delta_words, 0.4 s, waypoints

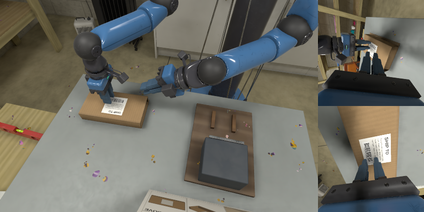R -201 548 435, 0 100 0, -19 0 -98, 20. L -58 485 421, -85 50 18, 49 87 -10, 10. Base. Camera 1385, -2 81 58, 100 3 0

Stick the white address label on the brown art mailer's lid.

R right 33 up 6 near 8 ccw 1 L up 1 away 1 tipaway 0 B500500500
